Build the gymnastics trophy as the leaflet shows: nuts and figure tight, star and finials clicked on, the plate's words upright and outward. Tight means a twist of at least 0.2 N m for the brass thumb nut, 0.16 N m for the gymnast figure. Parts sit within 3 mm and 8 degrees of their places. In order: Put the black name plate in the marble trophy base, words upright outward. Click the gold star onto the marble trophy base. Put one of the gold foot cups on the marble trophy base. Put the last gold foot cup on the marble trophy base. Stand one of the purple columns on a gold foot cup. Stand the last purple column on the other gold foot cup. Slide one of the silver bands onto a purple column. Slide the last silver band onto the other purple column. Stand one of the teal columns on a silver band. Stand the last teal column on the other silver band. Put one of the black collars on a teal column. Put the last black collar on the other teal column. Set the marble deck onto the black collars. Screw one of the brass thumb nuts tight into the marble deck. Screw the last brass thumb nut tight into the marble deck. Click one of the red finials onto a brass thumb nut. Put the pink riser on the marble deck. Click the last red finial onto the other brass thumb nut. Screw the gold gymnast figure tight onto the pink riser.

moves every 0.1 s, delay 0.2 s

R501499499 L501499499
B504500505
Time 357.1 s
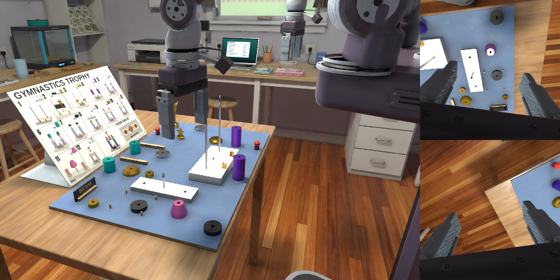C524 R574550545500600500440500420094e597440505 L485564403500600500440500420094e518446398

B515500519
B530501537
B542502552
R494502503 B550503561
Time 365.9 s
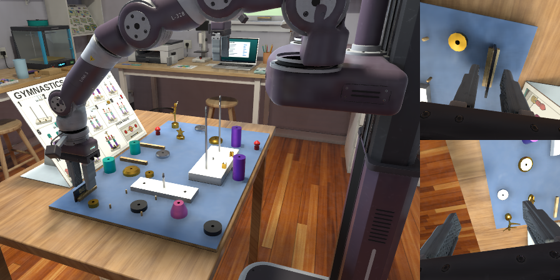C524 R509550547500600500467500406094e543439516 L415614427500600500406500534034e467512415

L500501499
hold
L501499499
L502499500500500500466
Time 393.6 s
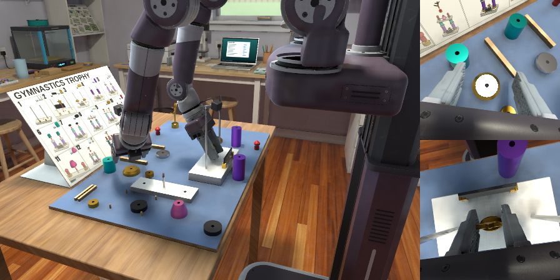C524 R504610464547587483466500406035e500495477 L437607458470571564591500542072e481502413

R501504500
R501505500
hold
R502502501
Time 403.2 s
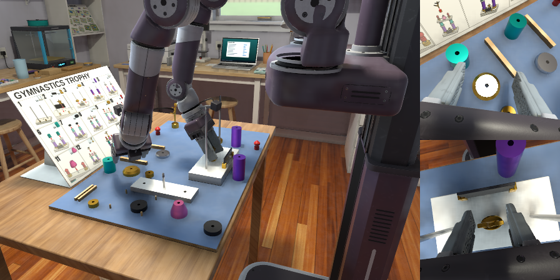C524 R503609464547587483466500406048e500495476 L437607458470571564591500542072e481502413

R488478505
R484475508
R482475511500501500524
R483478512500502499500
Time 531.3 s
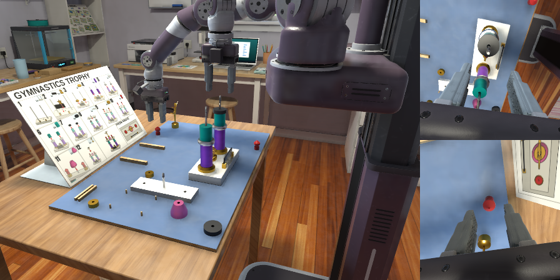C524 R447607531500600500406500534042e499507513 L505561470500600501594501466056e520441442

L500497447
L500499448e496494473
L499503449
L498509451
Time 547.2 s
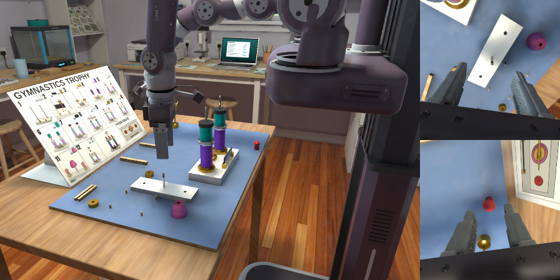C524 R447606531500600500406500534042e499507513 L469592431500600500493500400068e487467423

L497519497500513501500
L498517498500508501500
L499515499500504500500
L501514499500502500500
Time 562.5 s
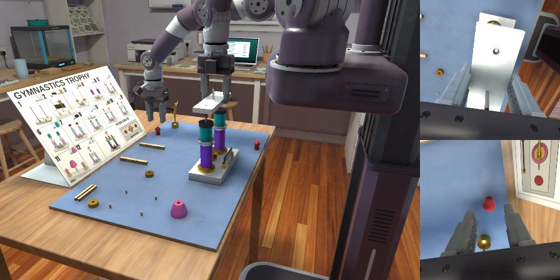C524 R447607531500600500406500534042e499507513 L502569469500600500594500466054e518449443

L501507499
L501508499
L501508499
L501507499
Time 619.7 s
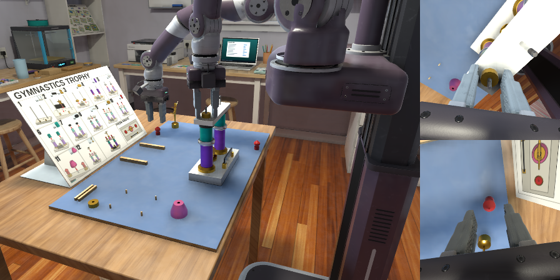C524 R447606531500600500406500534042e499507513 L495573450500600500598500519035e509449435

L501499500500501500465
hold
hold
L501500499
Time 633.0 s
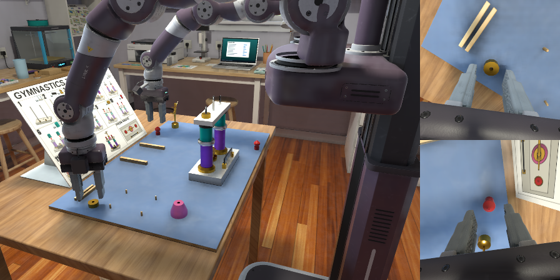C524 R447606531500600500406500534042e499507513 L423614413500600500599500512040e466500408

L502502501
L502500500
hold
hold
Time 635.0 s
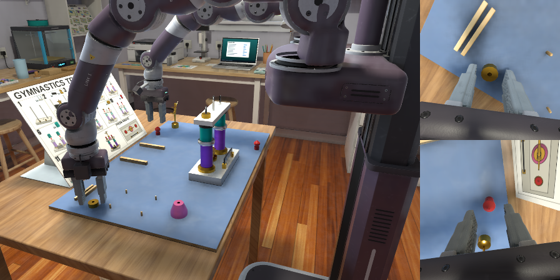C524 R447606531500600500406500534042e499507513 L424617414500600500599500512040e466504408

L501502500
L500500500
hold
L501499500
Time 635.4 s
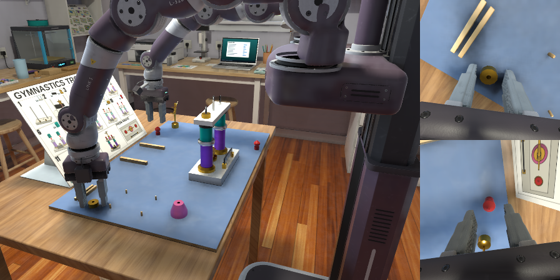C524 R447606531500600500406500534042e499507513 L424619414500600500599500512040e466506408

L501499500500500500460
hold
hold
hold
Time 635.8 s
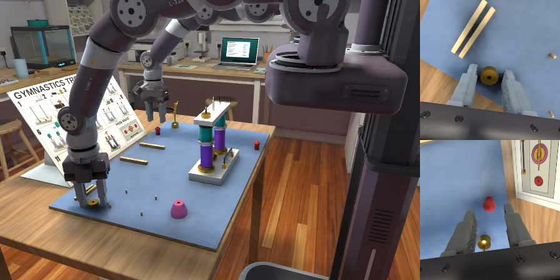C524 R447606531500600500406500534042e499507513 L424619414500600500599500512025e466506408

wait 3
L501498500
L501495500
L501490501
L502484502
L504479503
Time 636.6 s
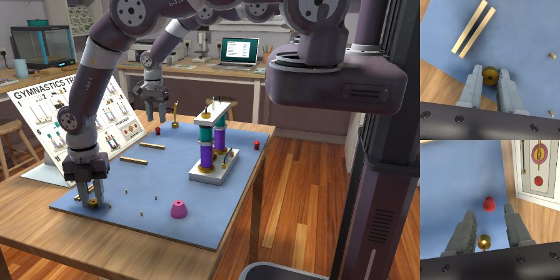C524 R447606531500600500406500534042e499507513 L424619414500600500599500512025e466505408

L508473506
L514470510
L519466515
L523463518
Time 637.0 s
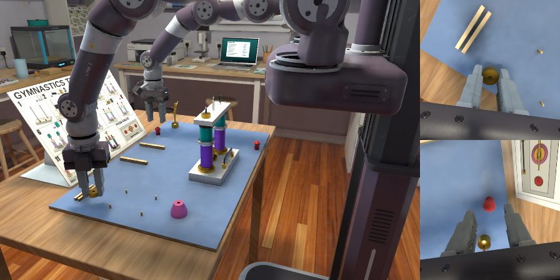C524 R447607531500600500406500534042e499507513 L425611415499600500599501512025e467497409

L525462521
L526462521
L527462520
L526461519
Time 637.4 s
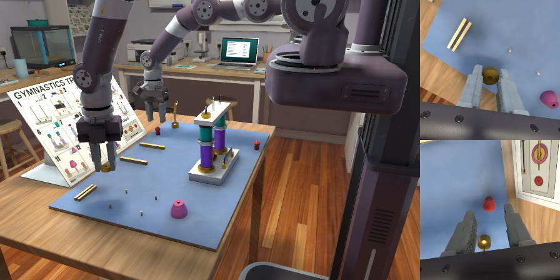C524 R447606531500600500406500534042e499507513 L434596423499600500599501512025e472480414

L526461519
L526461520
L527462521
L527462521
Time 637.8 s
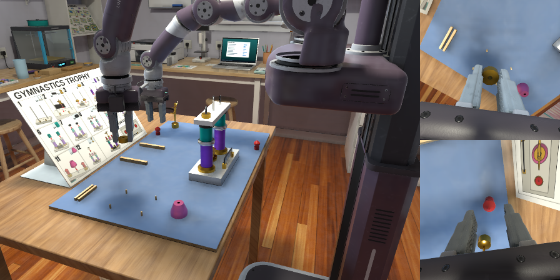C524 R447607531500600500406500534042e499507513 L444580431499600500599501512025e481464418

L528465521
L529470522
L530479524
L532487525
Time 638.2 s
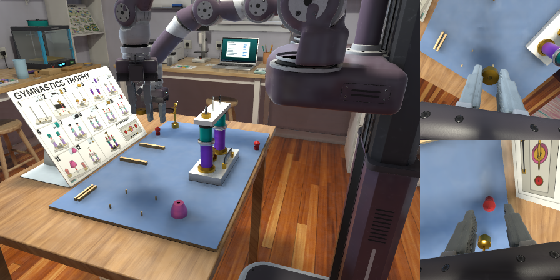C524 R447606531500600500406500534042e499507513 L456565440499600500599501512025e493451422

L535494526
L537497527
L537499528
L537499528
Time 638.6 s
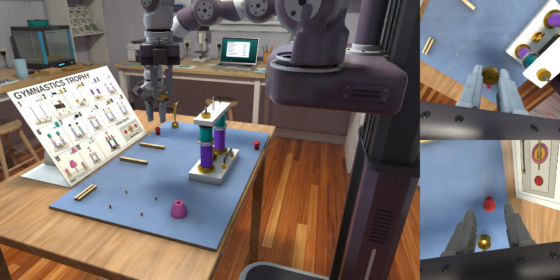C524 R447606531500600500406500534042e499507513 L467559449499600500599501512025e503445426

L537500528
L537501528
L537501527
L537501527
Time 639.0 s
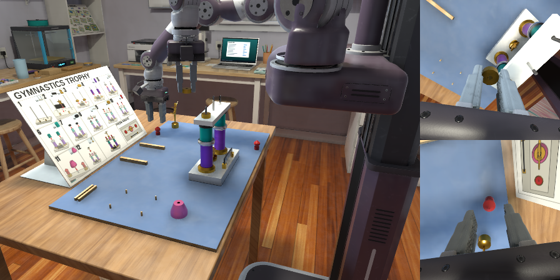C524 R447606531500600500406500534042e499507513 L484559462499600499599501512025e511444432

L535501526
L531502524
L523504518
L516505512
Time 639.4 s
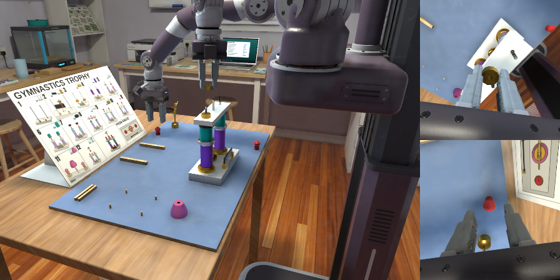C524 R447606531500600500406500534042e499507513 L499559473499600499599501512025e519444439

L510506506
L505507502
L502506500
L500504499
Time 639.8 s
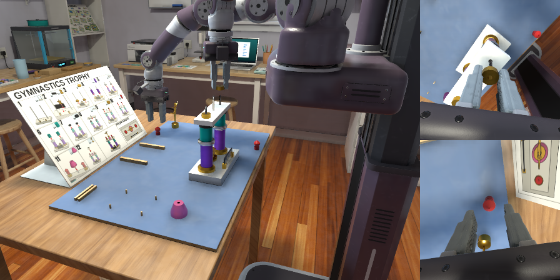C524 R447607531500600500406500534042e499507513 L506561479500600500599500512025e522446443

L500503499
L500502499
hold
hold
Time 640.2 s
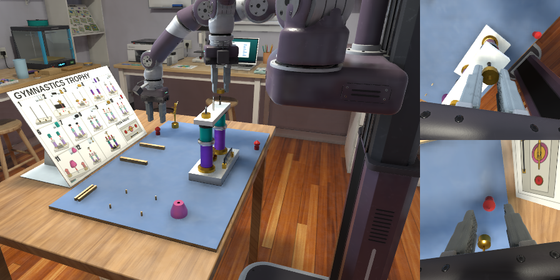C524 R447607531500600500406500534042e499507513 L506564479500600500599500512025e522448444

L501500499
hold
hold
hold
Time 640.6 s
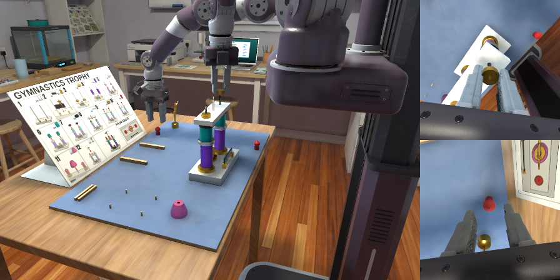C524 R447606531500600500406500534042e499507513 L506564479500600500599500512025e522448445

hold
hold
L500499498
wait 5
L501500498
L501501498
L501502498
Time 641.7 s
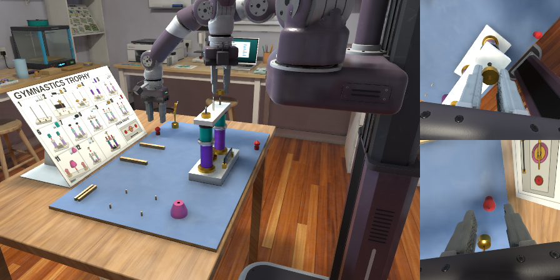C524 R447607531500600500406500534042e499507513 L506564479500600500599500512025e522448445

L501503498
L501503499
L501503499
L501503499
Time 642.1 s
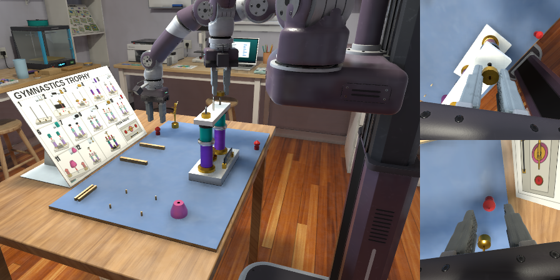C524 R447607531500600500406500534042e499507513 L506566479500600500599500512025e521449445

L501502499
L500502499
hold
hold
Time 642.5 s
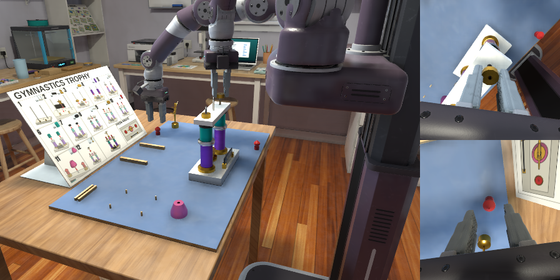C524 R447607531500600500406500534042e499507513 L506567479500600500599500512025e521450446

hold
L501500499
L501502499
L501504499
L501506498
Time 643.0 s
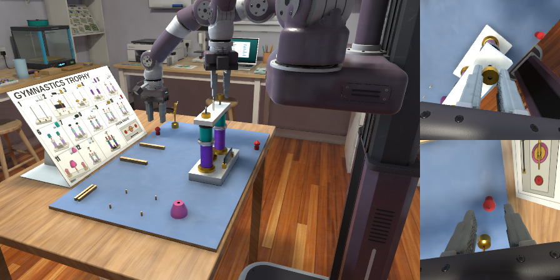C524 R447606531500600500406500534042e499507513 L506568479500600500599500512025e521450446

L501506498
L501505499
L501504499
L500504499
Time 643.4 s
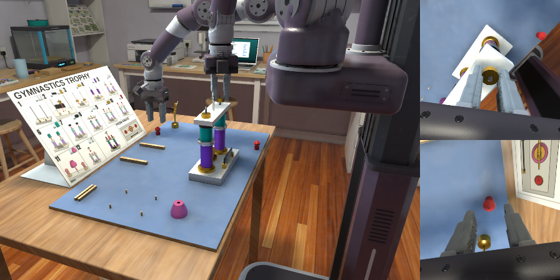C524 R447607531500600500406500534042e499507513 L506570478500600500599500512025e520452447

hold
hold
hold
L501501499500510500500
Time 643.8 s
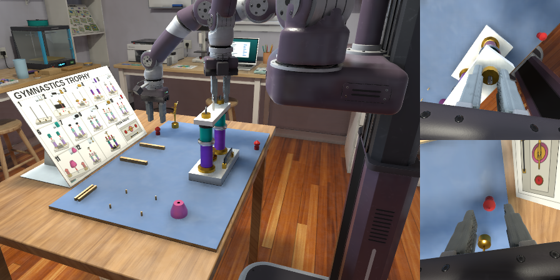C524 R447606531500600500406500534042e499507513 L506572479500600500599500512025e520453448

L501502499500523500500
L501501499500537500500
L501501499500547500500
L501502499500552500500
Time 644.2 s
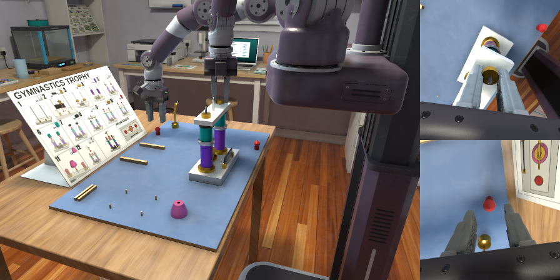C524 R447606531500600500406500534042e499507513 L506572479500600500600500497025e520453448

L501502499500553500500
L501502499500553500500
L501502499500553500500
L501502499500553500500
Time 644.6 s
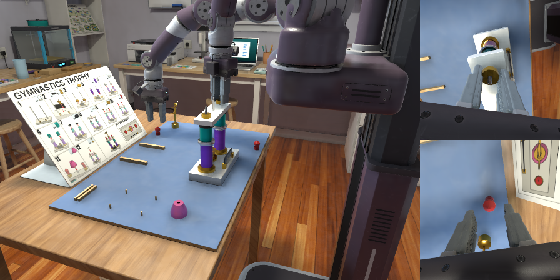C524 R447606531500600500406500534042e499507513 L506572479500600500567500426025e520453448

L501502499500553500500
L501502499500553500500
L501502499500553500500
L501502499500553500500
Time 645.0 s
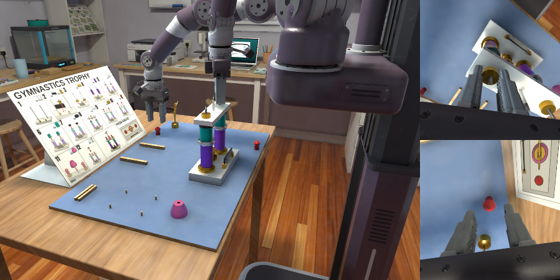C524 R447606531500600500406500534042e499507513 L506572479500600500506500400025e520453448

L501502498500553500500
L501502498500553500500
L502502498500553501500
L501502498500553501500
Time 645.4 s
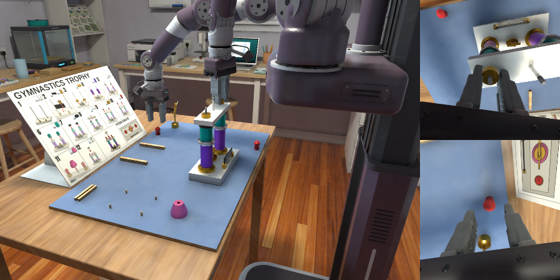C524 R447606531500600500406500534042e499507513 L506572479500600501428500430025e520453448

L501502498499553500500
L501502498499553500500
L501502498499553500500
L500502498500553500500
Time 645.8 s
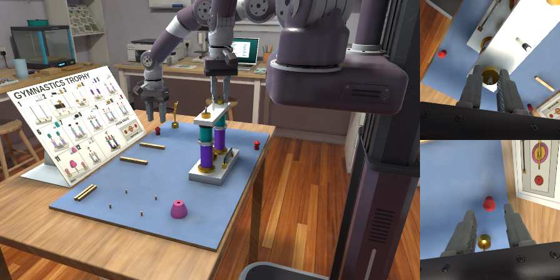C524 R447606531500600500406500534042e499507513 L506572479500600500400500500025e520453448

Re500501501 L500502498500554500500e497500504
L500502498500553501500
L500502498500553501500
L500501498500553500500
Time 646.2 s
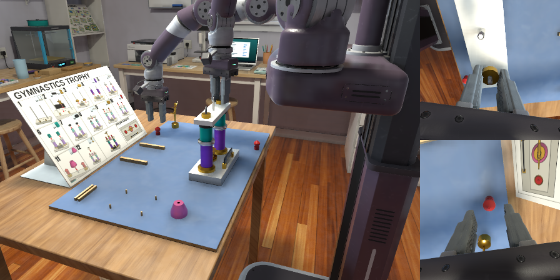C524 R447606531500600500406500534042e499507513 L506572479500600500428500569025e520453448

L500501498500553500500
L500501498500553501500
L500501498500553501500
L500501498500553500500
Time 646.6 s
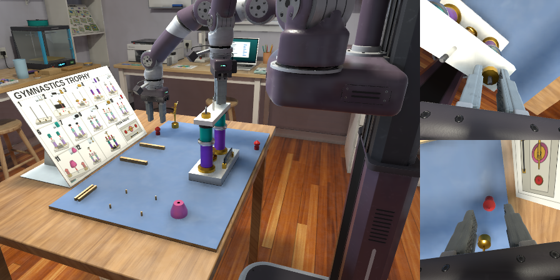C524 R447606531500600500406500534042e499507513 L506572479500600500487500599025e520453449

L501501499500552500500
L501501499500543500500
L501501499500531500500
L501501499500517500500
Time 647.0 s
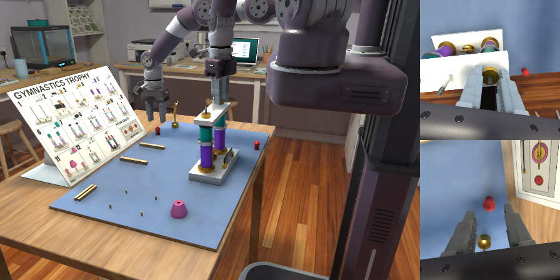C524 R447606531500600500406500534042e499507513 L506572479500600500559500581025e520453449

hold
hold
hold
L501501499500500500514
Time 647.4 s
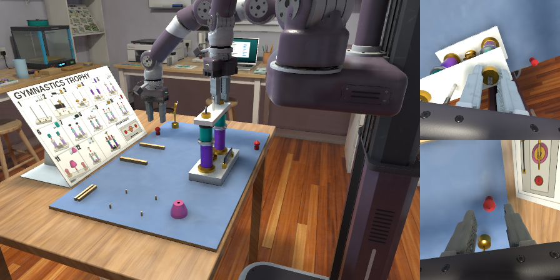C524 R447606531500600500406500534042e499507513 L506572479500600500579500561025e520453449

L501501499500500500510
hold
hold
L501499499500495500500
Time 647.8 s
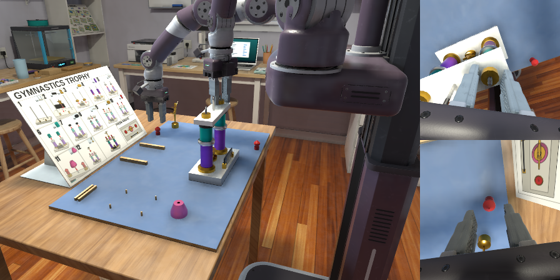C524 R447607531500600500406500534042e499507513 L506572479500600500579500561035e520453449

L500499498500485500500
L500499498500471501500
L501499499500458501500
L501499499500450500500
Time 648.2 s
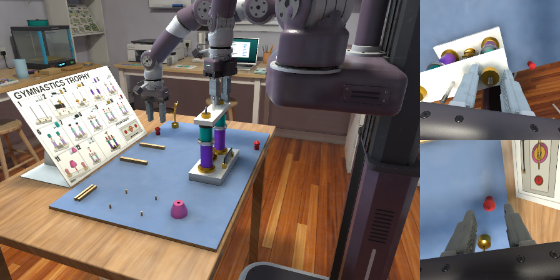C524 R447606531500600500406500534042e499507513 L506572478500600500569500572035e520453449

L501499499500448500500
L501500499500448500500
L501500499500448500500
L500499499500447500500
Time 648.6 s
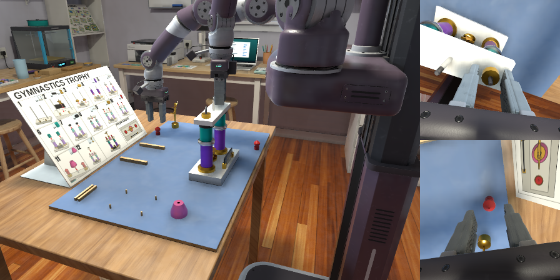C524 R447606531500600500406500534042e499507513 L506572479500600500505500600035e520453449

L501499499500447500500
L501499499500448500500
L501499499500448500500
L501499499500447500500
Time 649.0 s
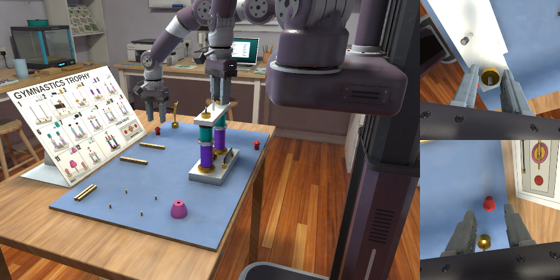C524 R447606531500600500406500534042e499507513 L506572479500600500441500581035e520453449

L501499498500447500500
L500499498500448500500
L500499499500448500500
L500499500500448500500
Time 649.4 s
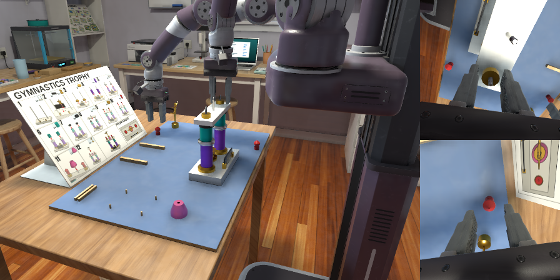C524 R447606531500600500406500534042e499507513 L506572479500600500401500517035e520453449

L501500499500448500500
L501500499500447500500
L501499499500447500500
L501498499501448500500
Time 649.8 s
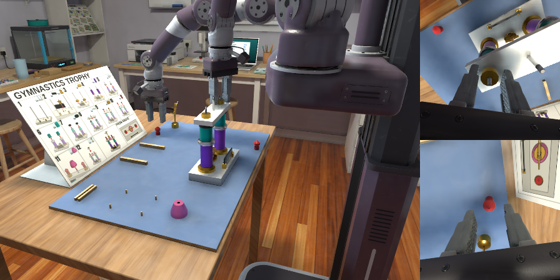C524 R447607531500600500406500534042e499507513 L506572479500600500423500437035e520453449

L501498499501448501500
L500499499500448500500
L500499499500448500500
L501499499500447500500
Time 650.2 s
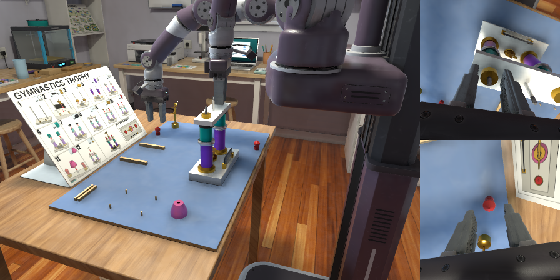C524 R447606531500600500406500534042e499507513 L506572479500600500479500402035e520453448

L501499499500447500500
L501499499501448500500
L501499499501448500500
L501499499500448500500
